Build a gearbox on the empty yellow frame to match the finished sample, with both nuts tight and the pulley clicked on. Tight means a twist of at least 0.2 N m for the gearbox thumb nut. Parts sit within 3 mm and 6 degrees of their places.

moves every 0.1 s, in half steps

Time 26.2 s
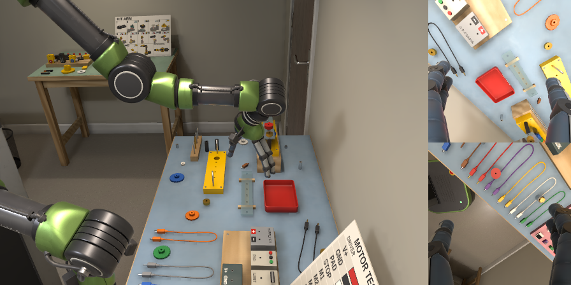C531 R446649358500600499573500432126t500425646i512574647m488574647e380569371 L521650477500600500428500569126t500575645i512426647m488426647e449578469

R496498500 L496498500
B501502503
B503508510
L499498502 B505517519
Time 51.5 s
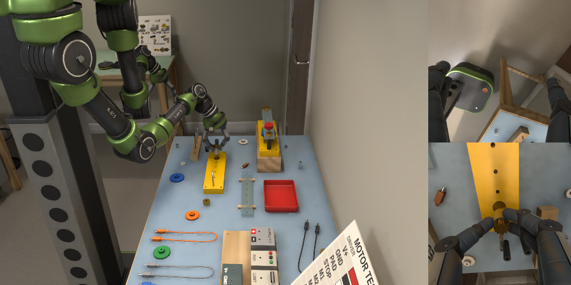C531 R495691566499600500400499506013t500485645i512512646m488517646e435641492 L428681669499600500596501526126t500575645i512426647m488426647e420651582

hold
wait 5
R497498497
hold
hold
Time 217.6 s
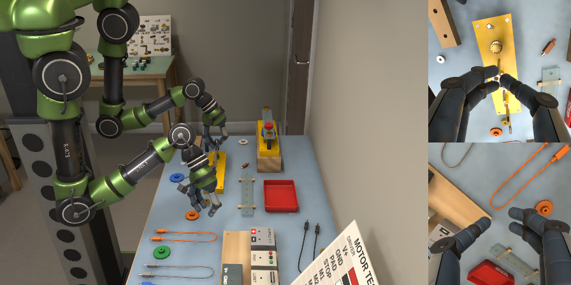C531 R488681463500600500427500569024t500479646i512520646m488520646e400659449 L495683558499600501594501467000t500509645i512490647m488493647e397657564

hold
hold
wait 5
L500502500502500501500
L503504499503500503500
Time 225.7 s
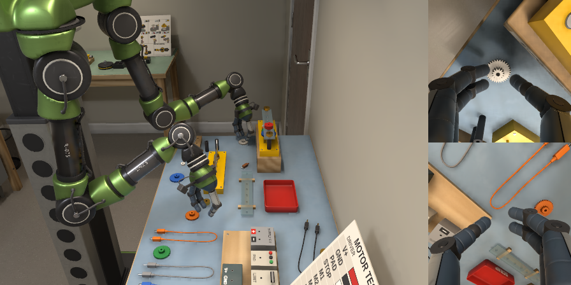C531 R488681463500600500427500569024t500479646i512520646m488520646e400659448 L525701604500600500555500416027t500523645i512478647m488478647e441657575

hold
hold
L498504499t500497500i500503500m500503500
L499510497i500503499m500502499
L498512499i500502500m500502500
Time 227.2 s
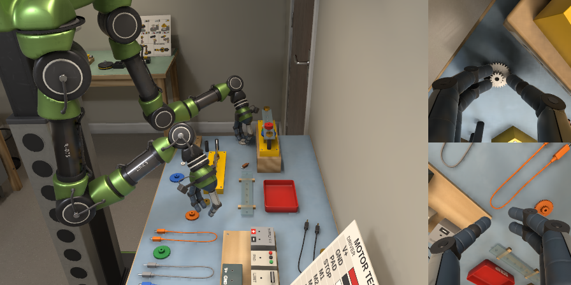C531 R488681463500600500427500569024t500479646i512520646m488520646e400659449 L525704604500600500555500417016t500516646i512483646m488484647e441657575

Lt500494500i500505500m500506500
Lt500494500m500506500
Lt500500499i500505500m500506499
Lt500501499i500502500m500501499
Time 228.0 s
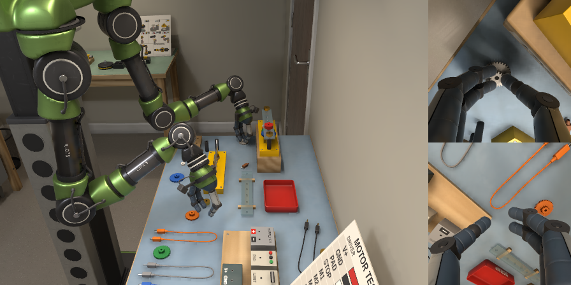C531 R488681463500600500427500569024t500479646i512520646m488520646e400659449 L525704604500600500555500417005t500510645i512488646m488489647e441657575

Lt500490496
Lt500491496
L497496501t500492496i500507497
L497492501t500492497m500508497
L497486501t500493497
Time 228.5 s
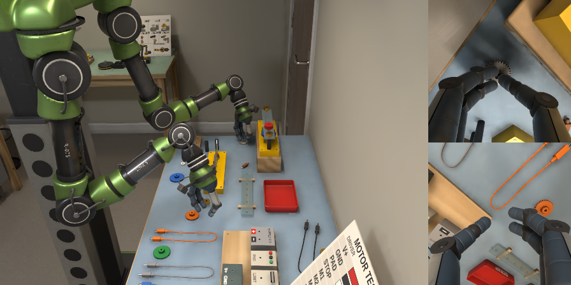C531 R488681463500600500427500569024t500479646i512520646m488520646e400659449 L525703604500600500555500417000t500505643i512491645m488492646e441657575

L496482500t500498500i500501500m500503499
L496476500t500498499i500501500m500502499
L496474500m500503499
L496476498t500497498i500502499
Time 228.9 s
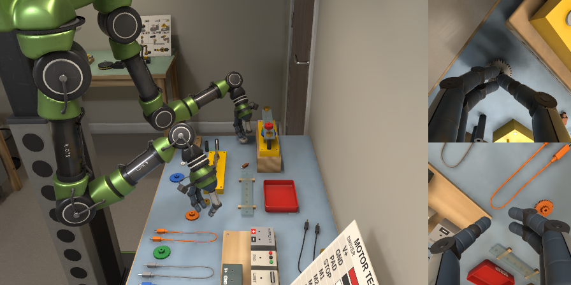C531 R488681463500600500427500569024t500479646i512520646m488520646e400659449 L524700604500600500555500417000t500505643i512491645m488493646e441657575

L496480498
L498486499t500497499
L498492499
hold
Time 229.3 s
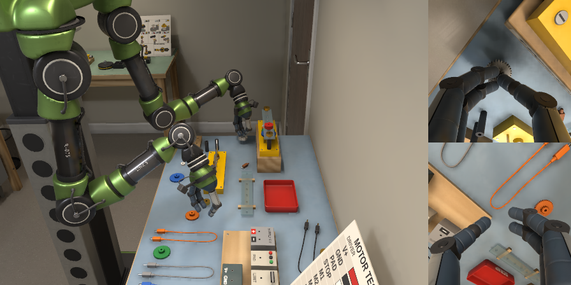C531 R488681463500600500427500569024t500479646i512520646m488520646e400659449 L524698604500600500555500417000t500505644i512491645m488493646e441657575

hold
hold
L494500499
L490502498
L486504496
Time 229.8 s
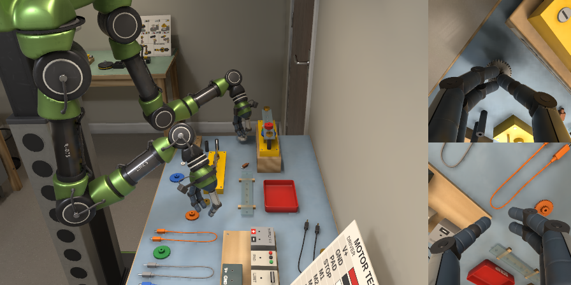C531 R488681463500600500427500569024t500479646i512520646m488520646e400659449 L523698604500600500555500417000t500505644i512491645m488493646e440657575

L486504498
L486504498
L486502498
L486502498
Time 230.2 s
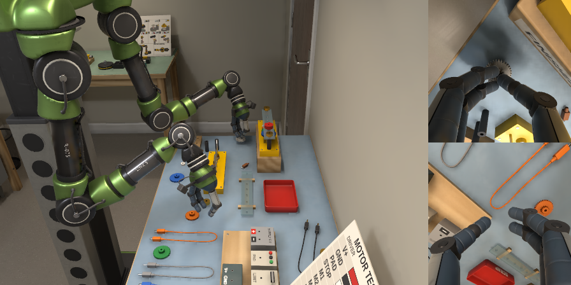C531 R488681463500600500427500569024t500479646i512520646m488520646e400659449 L521699603500600500555500417000t500505644i512491645m488493646e438658574

L486502498
L486502498
L484504497
L484504497
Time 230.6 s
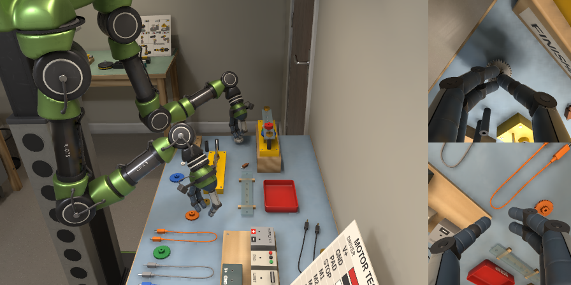C531 R488681463500600500427500569024t500479646i512520646m488520646e400659449 L519700603500600500555500417000t500505644i512491645m488493646e437658573

L483504499
L486504498
L487506499
L490508498
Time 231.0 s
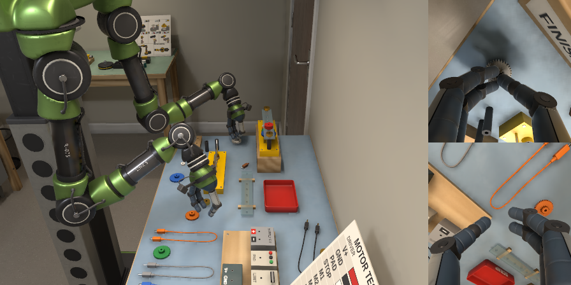C531 R488681463500600500427500569024t500479646i512520646m488520646e400659449 L517701603500600500555500417000t500505644i512491645m488493646e435659572

L492510499
L495510498
hold
hold
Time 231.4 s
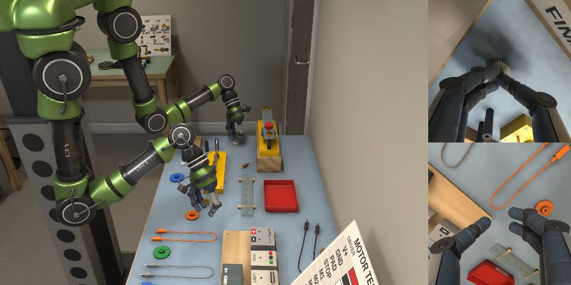C531 R488681463500600500427500569024t500479646i512520646m488520646e400659449 L516703603500600500555500417000t500505644i512491645m488493646e434659572

hold
Lt500498499i500501500m500502499
Lt500507503i500492503m500493502
Lt500528508i500475507m500472507
Lt500553507i500449505m500447505
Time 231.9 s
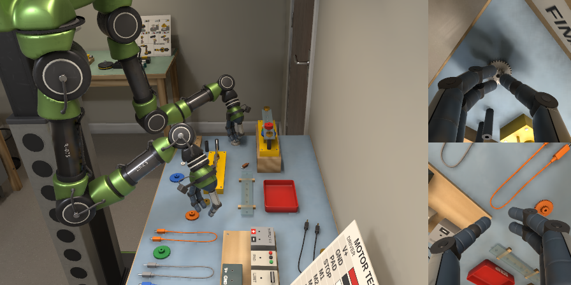C531 R488681463500600500427500569024t500479646i512520646m488520646e400659449 L516703603500600500555500417013t500514647i512483648m488485649e434659572

Lt500554502i500448500m500452501
Lt500543495i500469498m500467497
Lt500524493i500478494m500477494
hold
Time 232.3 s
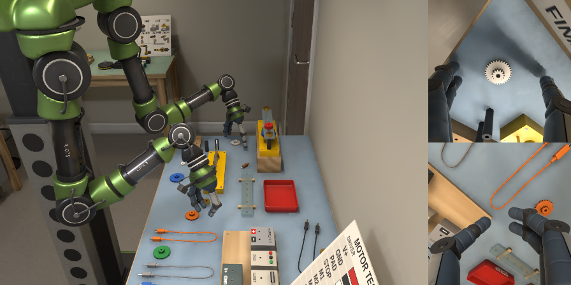C531 R488681463500600500427500569024t500479646i512520646m488520646e400659449 L516703603500600500555500417118t500570648i512435650m488435650e434659572

hold
Lt500498499i500501498m500501498
Lt500488500i500511500m500510500
Lt500488500i500512500m500511500
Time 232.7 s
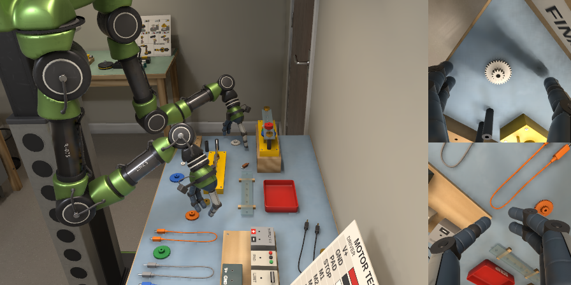C531 R488681463500600500427500569024t500479646i512520646m488520646e400659449 L516703603500600500555500417121t500570646i512432647m488432647e434659572

Lt500489500i500511500m500511500
Lt500489499i500511499m500510499
Lt500489500i500511500m500510500
Lt500489500i500512500m500511500
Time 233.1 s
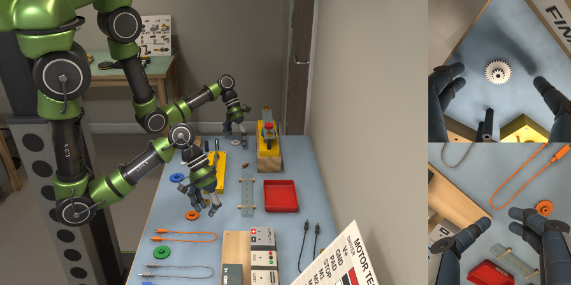C531 R488681463500600500427500569024t500479646i512520646m488520646e400659449 L516703603500600500555500417092t500555645i512447646m488446647e434659572

Lt500488497i500512496m500512498
Lt500488493i500512492m500511495
Lt500487487i500513486m500512488
Lt500487487i500512488m500512486
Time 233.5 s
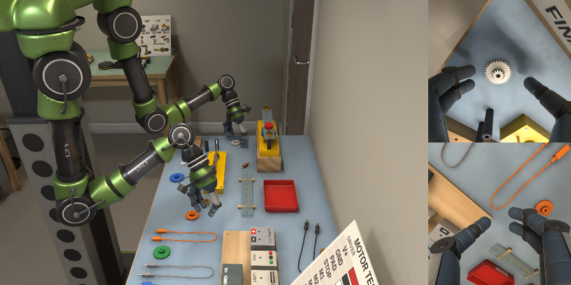C531 R488681463500600500427500569024t500479646i512520646m488520646e400659449 L516703603500600500555500417061t500540639i512463639m488461642e434659572

Lt500489491i500511492m500511489
Lt500489495i500510496m500510494
Lt500500499i500499499m500500499
Lt500496498i500503499m500504499
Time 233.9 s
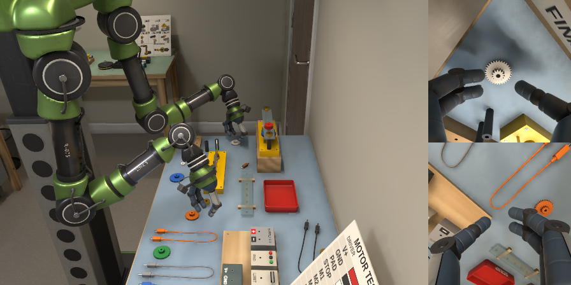C531 R488681463500600500427500569024t500479646i512520646m488520646e400659449 L516703603500600500555500417039t500528630i512473631m488472631e434659572

Lt500499500i500501500m500501500
Lt500496499i500504499m500503499
Lt500495498i500504499m500503499
Lt500499500i500501500m500501500
Lt500498500i500501500m500502500
Lt500500502i500500501m500502501
Lt500499500i500501500m500501500
Lt500501500m500501500
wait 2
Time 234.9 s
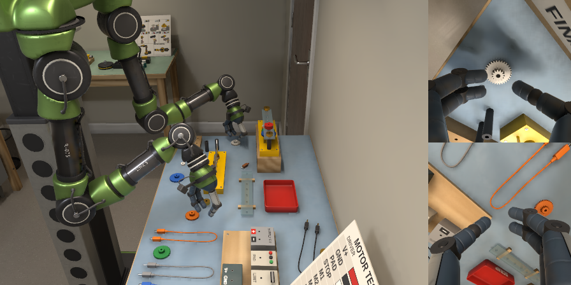C531 R488681463500600500427500569024t500479646i512520646m488520646e400659449 L516703603500600500555500417030t500524629i512477630m488476630e434659572

L500506500t500499500
L502512501t500497499i500502499m500502499
L502518501t500500501i500500501m500501500
L500518500t500498500i500502500m500502500
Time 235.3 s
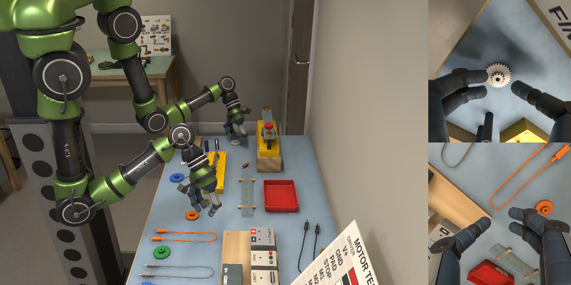C531 R488681463500600500427500569024t500479646i512520646m488520646e400659449 L516705603500600500555500417028t500523629i512478630m488477630e434659572

L500516500t500498501i500502501m500503501
L498514499t500498500i500501500m500501500
L498510499t500496498i500503499m500503499
L498506499t500499500i500501500m500501500
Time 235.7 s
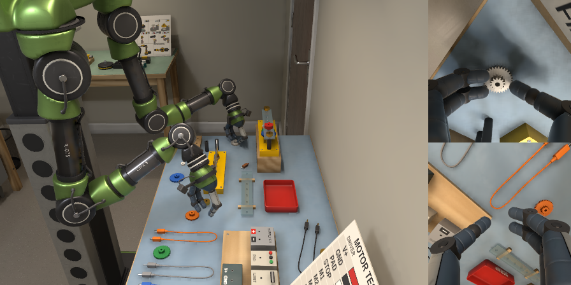C531 R488681463500600500427500569024t500479646i512520646m488520646e400659449 L516708603500600500555500417023t500520629i512480630m488480630e434659572

L498502499t500497499i500502499m500502499
Lt500501501i500500501m500500501
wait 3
L498500499
L498502499
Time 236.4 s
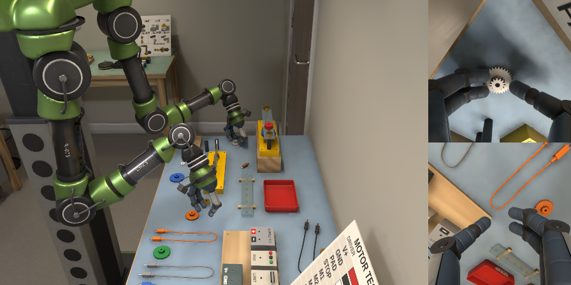C531 R488681463500600500427500569024t500479646i512520646m488520646e400659449 L516708603500600500555500417023t500520629i512480631m488480631e434659572

hold
L498502499
hold
hold
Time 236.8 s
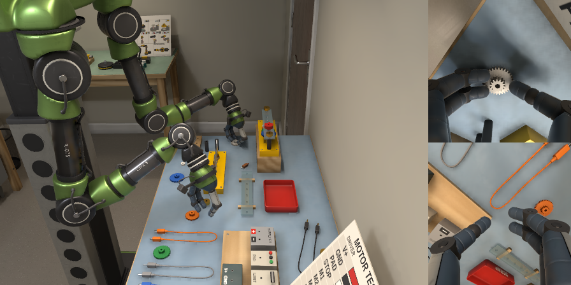C531 R488681463500600500427500569024t500479646i512520646m488520646e400659449 L516709603500600500555500417023t500520629i512480631m488480631e434659572

L498500499
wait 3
L498496499
L498494499
hold
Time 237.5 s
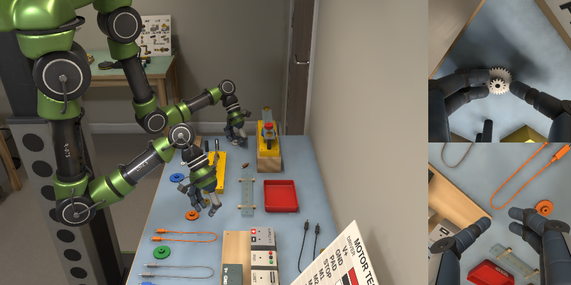C531 R488681463500600500427500569024t500479646i512520646m488520646e400659449 L516708603500600500555500417023t500520629i512480631m488480631e434659571

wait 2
L500498500t500497500i500503500m500504500
Lt500498499i500502499m500502499
Lt500497500i500503500m500503500
Lt500498499i500502499m500502499
Lt500501501i500501500m500500501
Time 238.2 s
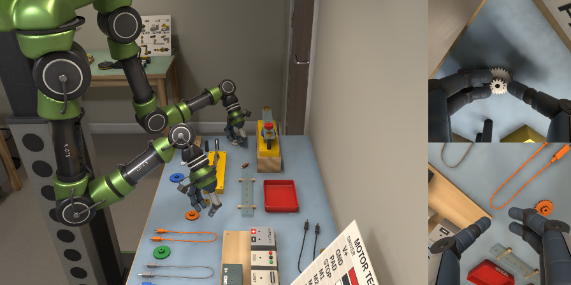C531 R488681463500600500427500569024t500479646i512520646m488520646e400659449 L516708603500600500555500417017t500518630i512483630m488484631e434659572

Lt500500501m500501500
hold
hold
hold
L498500499
hold
L498502499
hold
L498502499
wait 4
Lt500495500i500505500m500505500
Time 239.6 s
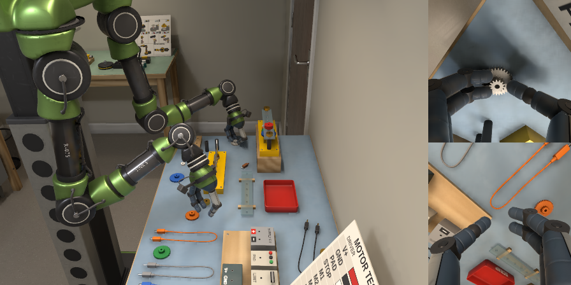C531 R488681463500600500427500569024t500479646i512520646m488520646e400659449 L516709603500600500555500417017t500517629i512483630m488484631e434659572

hold
Lt500495500i500505500m500505500
Lt500495500i500505500m500499499
Lt500501500i500505500m500499499
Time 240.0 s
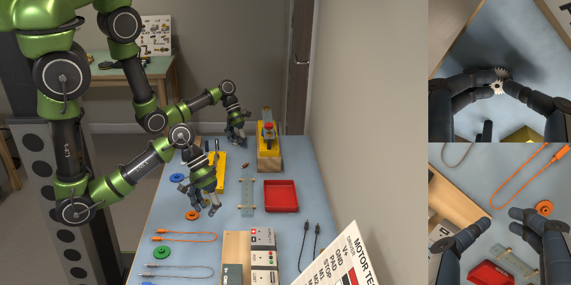C531 R488681463500600500427500569024t500479646i512520646m488520646e400659449 L516709603500600500555500417007t500512629i512489631m488486631e434659572

Li500502500
Lt500499499i500501499m500504499
Lt500495498i500502498m500505499
hold
Lt500497499i500501499
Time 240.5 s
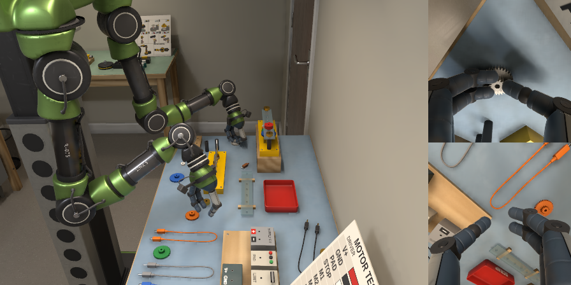C531 R488681463500600500427500569024t500479646i512520646m488520646e400659449 L516709603500600500555500417006t500512629i512490630m488487631e434659572

L498498499
L498494499
L498490499
L498484499
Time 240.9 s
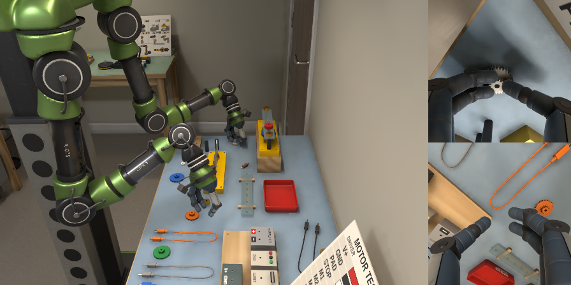C531 R488681463500600500427500569024t500479646i512520646m488520646e400659449 L516708603500600500555500417006t500512629i512490630m488487631e434659572

L498480499
L498478499
L498476499
L498478499
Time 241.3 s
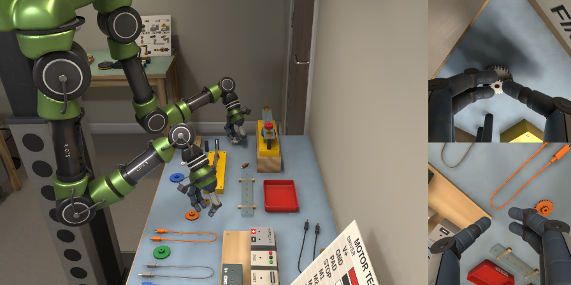C531 R488681463500600500427500569024t500479646i512520646m488520646e400659449 L516705603500600500555500417006t500512629i512490630m488487631e434659572

L501480498
hold
L498492499
L498496499
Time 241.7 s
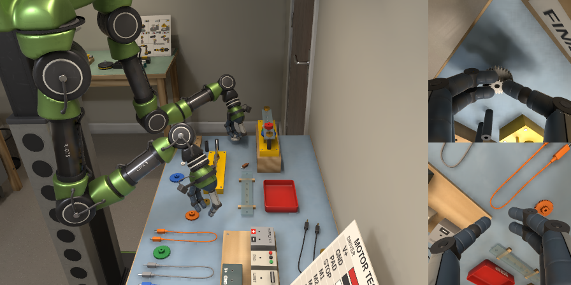C531 R488681463500600500427500569024t500479646i512520646m488520646e400659449 L516703603500600500555500417006t500512629i512490630m488487631e434659572

hold
hold
L498484499
L496466498
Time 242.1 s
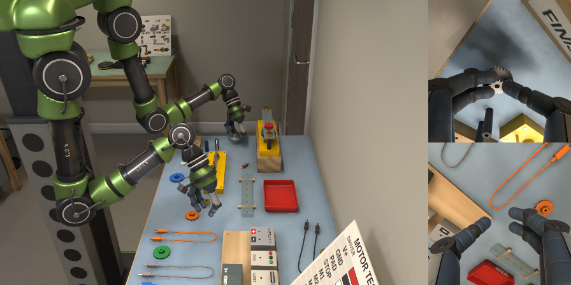C531 R488681463500600500427500569024t500479646i512520646m488520646e400659449 L516701603500600500555500417006t500512629i512490630m488487631e434659572

L495440491500496500500
L490426483499492502500
L481424463499486502500t500498500m500504497
L473432448499482502500
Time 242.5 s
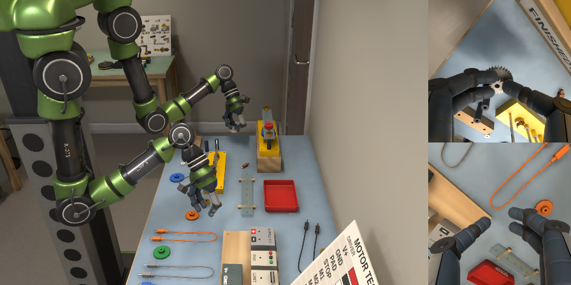C531 R488681463500600500427500569024t500479646i512520646m488520646e400659449 L514689599499600500560500420006t500512629i512490630m488487631e434659571

L469442438499478502500t500498499
L467448431499476502500t500497498
L463460426499474502500m500505497
L460470423497472501500
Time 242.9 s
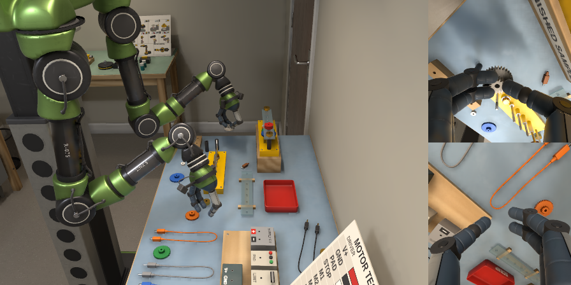C531 R488681463500600500427500569024t500479646i512520646m488520646e400659449 L509681587498600500571501429006t500512629i512490630m488487631e427660566

L459480420497472501500
L460486419497472501500
L459492416497474501500
L457498415497474501500
